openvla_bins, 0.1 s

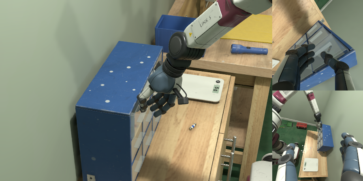R 305 -555 1404, -34 89 -30, -93 -36 -2, 126, tips 0 -75 145, 23 74 147, 0 74 147, -23 74 147. L 38 47 1299, -39 69 61, -82 4 -57, 16, tips 0 17 145, 23 -16 146, 0 -16 147, -23 -16 147. Camera 1040, -1 -83 -56

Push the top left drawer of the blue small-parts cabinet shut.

128 128 128 128 128 128 255 128 128 128 128 128 128 128 128 128 128 128 128 125 127 129 128 128 128 33 128 128 128 128 128 128 128 128 128 128 128 128
